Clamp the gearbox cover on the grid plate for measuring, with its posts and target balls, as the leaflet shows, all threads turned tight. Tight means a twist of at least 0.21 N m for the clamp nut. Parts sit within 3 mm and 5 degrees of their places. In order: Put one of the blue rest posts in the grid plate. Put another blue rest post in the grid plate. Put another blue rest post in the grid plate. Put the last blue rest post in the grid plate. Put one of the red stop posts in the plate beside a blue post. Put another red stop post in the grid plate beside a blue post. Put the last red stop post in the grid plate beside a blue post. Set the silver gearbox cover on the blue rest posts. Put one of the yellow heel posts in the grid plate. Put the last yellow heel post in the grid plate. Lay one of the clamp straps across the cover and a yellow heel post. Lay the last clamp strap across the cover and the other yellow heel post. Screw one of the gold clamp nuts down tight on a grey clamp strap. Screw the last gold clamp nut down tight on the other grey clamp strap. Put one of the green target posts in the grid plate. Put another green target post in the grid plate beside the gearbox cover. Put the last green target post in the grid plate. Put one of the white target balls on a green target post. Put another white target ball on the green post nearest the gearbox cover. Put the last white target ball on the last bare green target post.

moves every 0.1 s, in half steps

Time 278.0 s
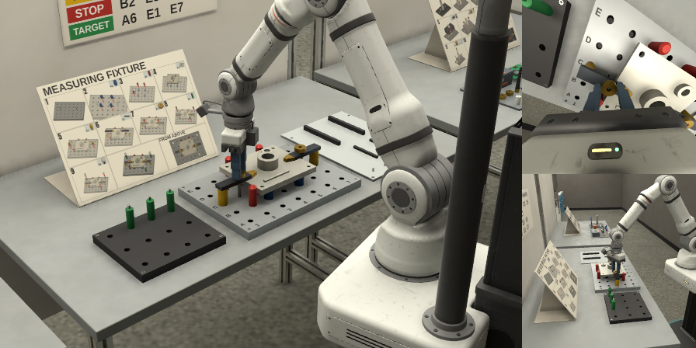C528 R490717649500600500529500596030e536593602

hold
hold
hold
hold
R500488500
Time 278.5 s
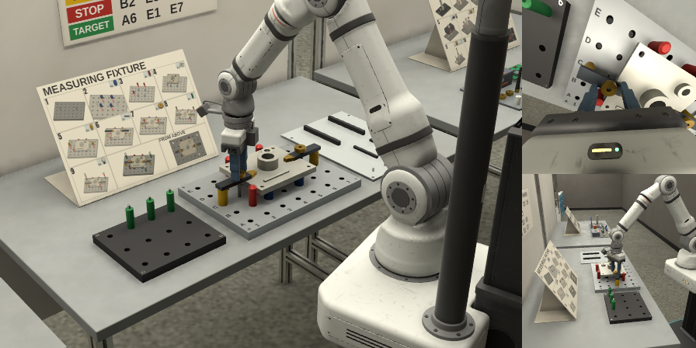C528 R490717649500600500529500596042e536593602

R499476498500494500490
R491464497500468500500
R480462492500436500500
R462466487500412500500
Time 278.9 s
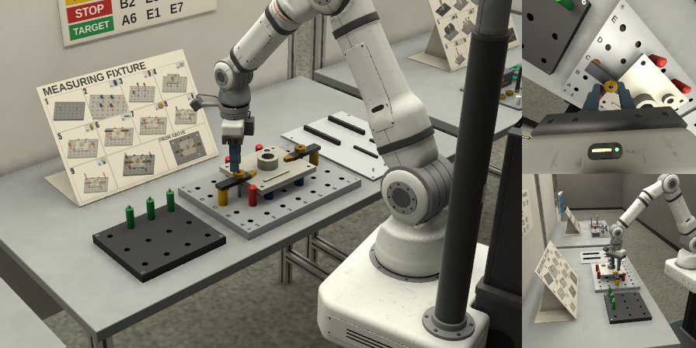C528 R487710648500600500500500600032e538591599

R450474483500402500500
R441486479500398500500
R440494478498398501500
R440498478498398501500
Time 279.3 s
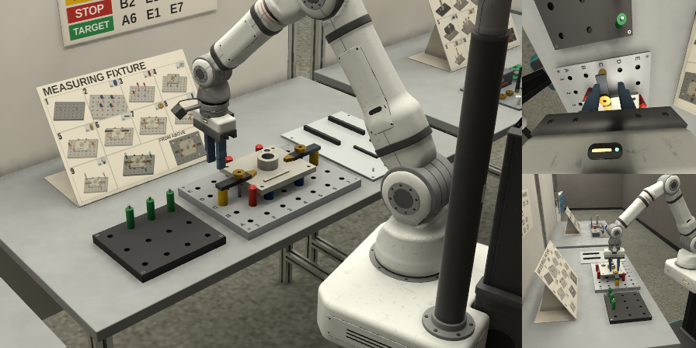C528 R475707644500600500434500575032e534592597

R439500480499396503500
R438504478501396502500
R440508478500396500500
R440512478500398500500
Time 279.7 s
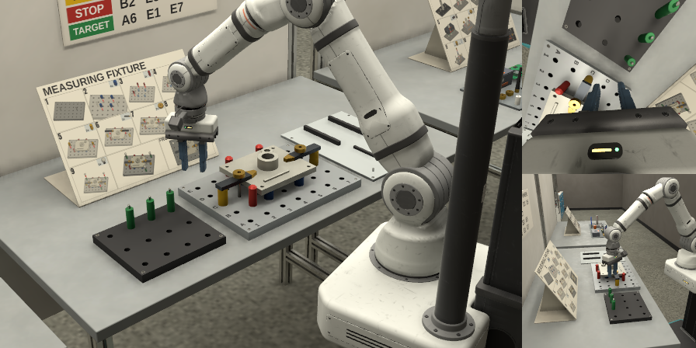C528 R463708639501600500401501512032e527596596

R441514479498398501500
R448516481499406503500
R455518483499414503500
R467518488501432502500
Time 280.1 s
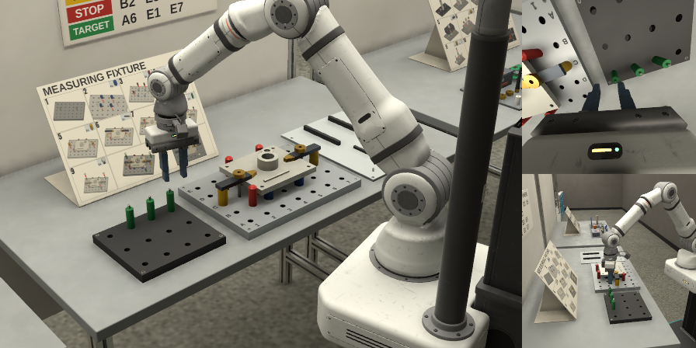C528 R452712636500600500414500450032e519601596

R476518491500448500500
R488510496500470500500
R496504499
hold
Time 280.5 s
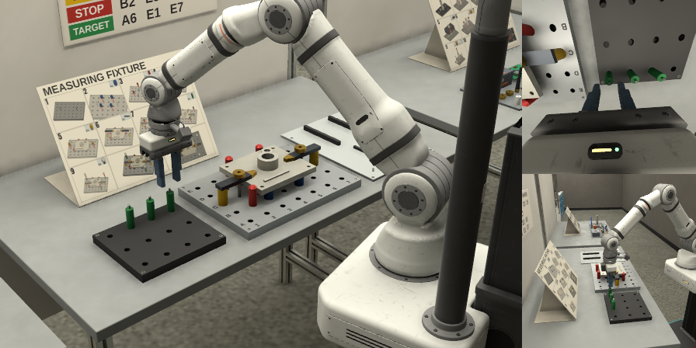C528 R450714635500600500424500435032e517603596

hold
R502516499
R502532499
R502542499
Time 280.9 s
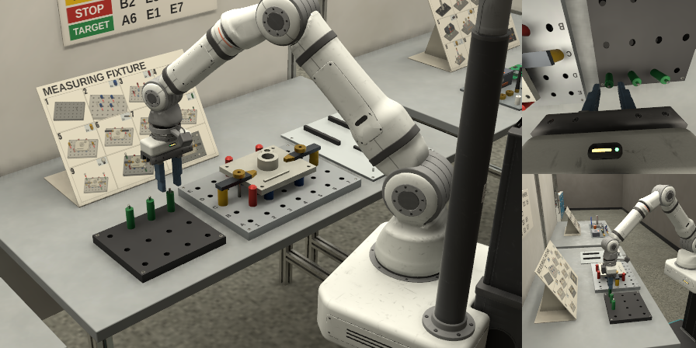C528 R450718635500600500424500435032e515604597

R500540500
R500538500
R500536500
R500524500
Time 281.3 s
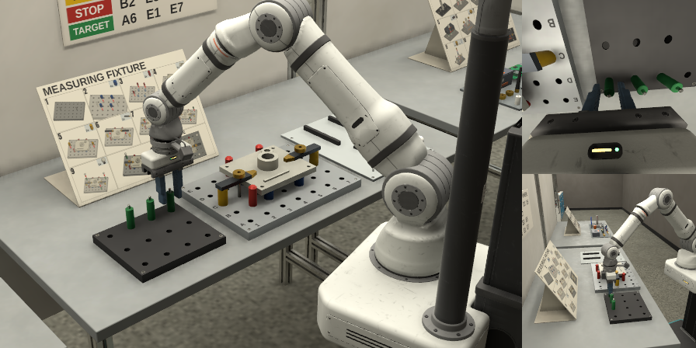C528 R450726635500600500424500435032e512608599

R500510500
hold
R500500500500500500468
hold
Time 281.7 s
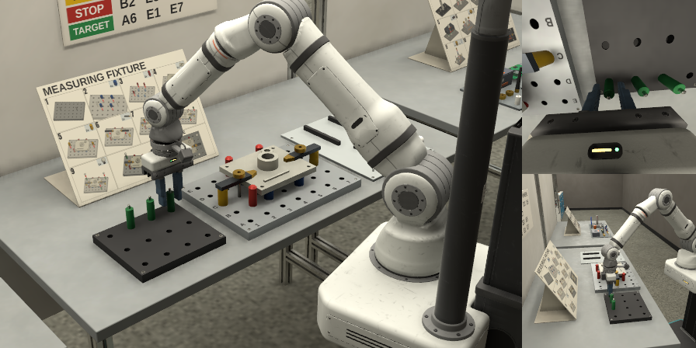C528 R450727635500600500424500435029e512609599

hold
hold
hold
hold
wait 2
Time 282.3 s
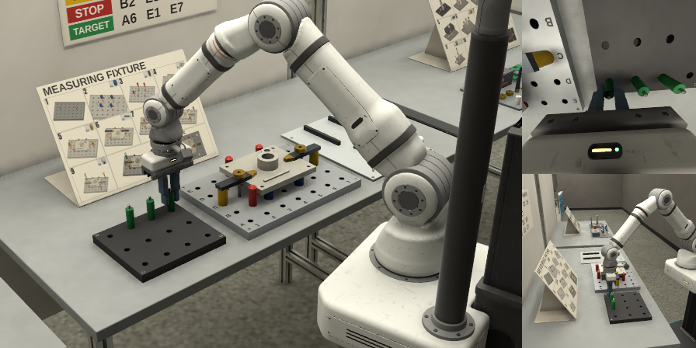C528 R450727635500600500424500435017e512609599

R500472500
R503446503
R510428518
R523434539
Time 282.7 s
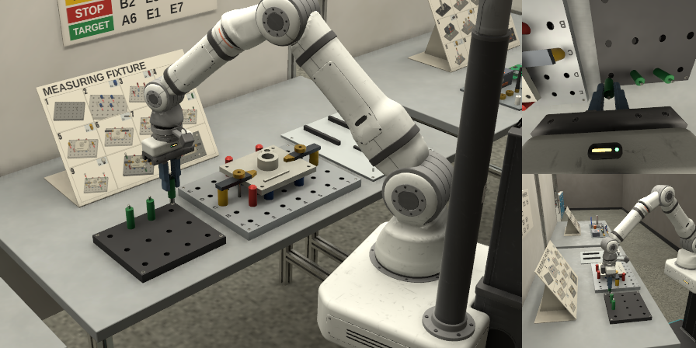C528 R451716637500600500424500435017e516605598

R537454568
R550480587
R551506591
R543526579
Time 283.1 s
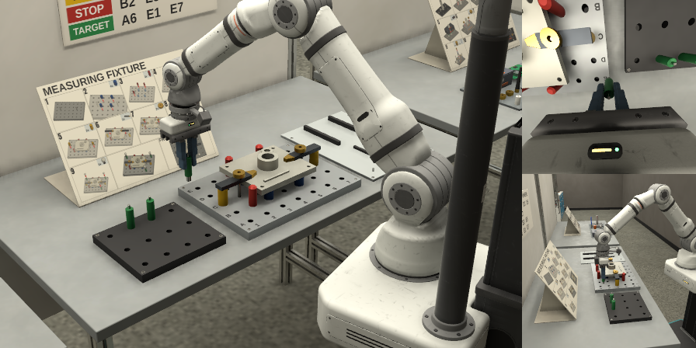C528 R461713654500600499424500435017e521604604

R530540553
R519540532
R509526514
hold
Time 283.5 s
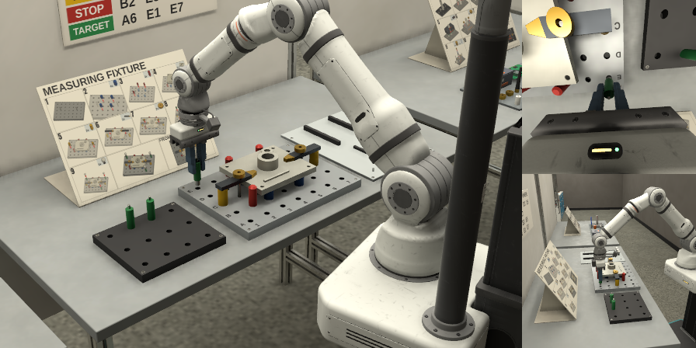C528 R464720660500600500424500435017e521608610

hold
hold
hold
R500504500
R500510500
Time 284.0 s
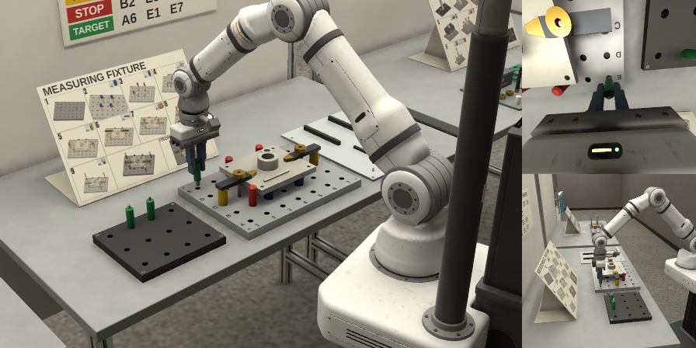C528 R464721660500600500424500435017e521608610

R500516500
R500520500
R500524500
R500524500
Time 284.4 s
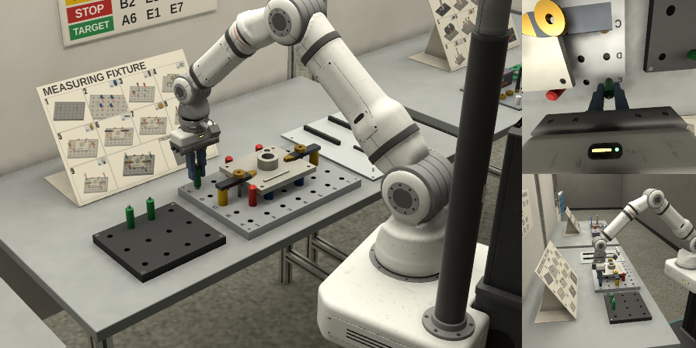C528 R464725660500600500424500435017e520610611

R500516500
hold
hold
R502502499500500500513
hold
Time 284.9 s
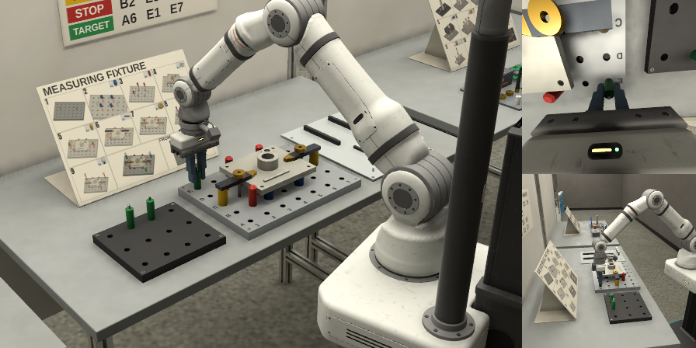C528 R464726660500600500424500435017e519610612

hold
hold
hold
hold
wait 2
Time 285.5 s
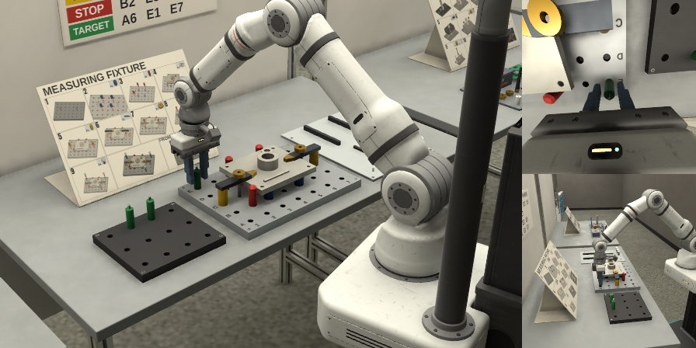C528 R464726660500600500424500435030e519611612

R500476500
R500454500
R500440500
R499440496500500500503
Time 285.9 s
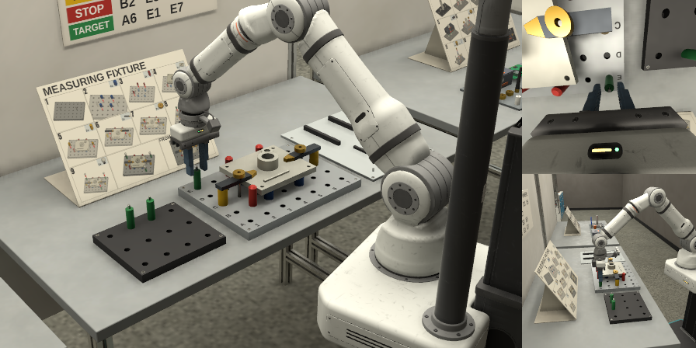C528 R464719660500600500424500435030e521607610

R484438482
R470440459
R453452433
R440472414
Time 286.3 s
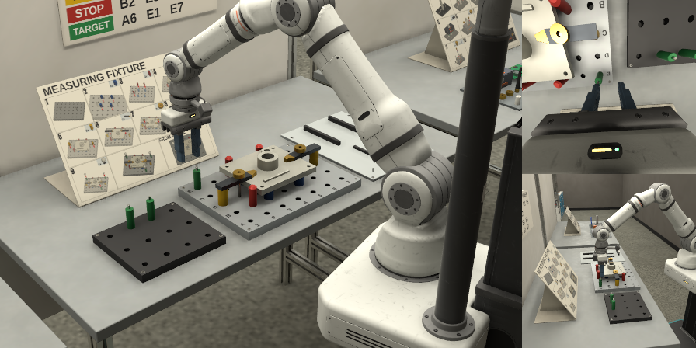C528 R460708655500600500424500435033e522602603

R433490406
R433504406
R440516412
R446526425
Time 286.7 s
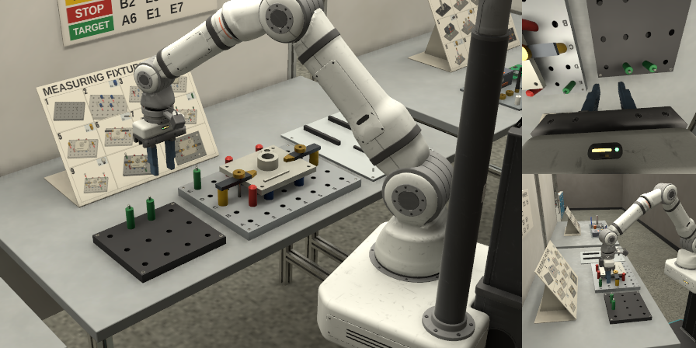C528 R445708634500600500424501435033e516603595

R461532445
R477534468
R491524484
hold
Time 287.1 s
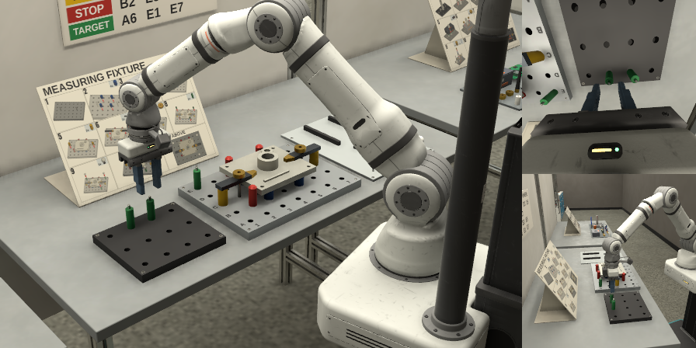C528 R440714626500600500424500435033e511606592

hold
hold
R501516502
R501532502
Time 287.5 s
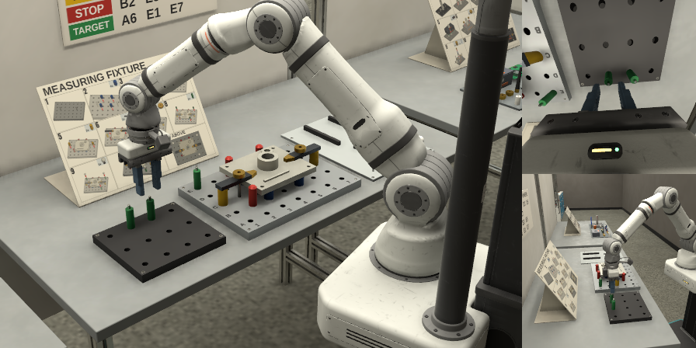C528 R439715626500600500424500435033e511607592

R501542502
R500540500
R502540499
R502538499
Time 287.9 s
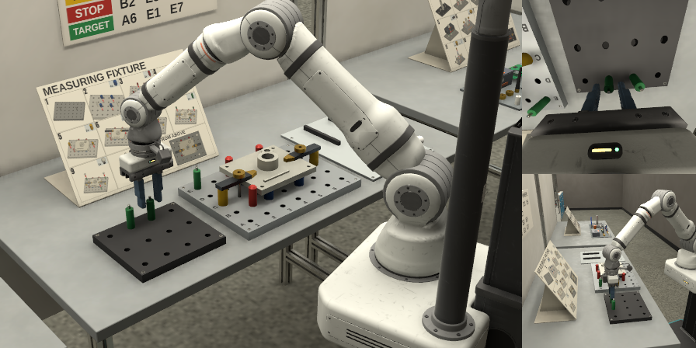C528 R440723626500600500424500435033e508610594

R500524500
hold
hold
R500498500500500500467
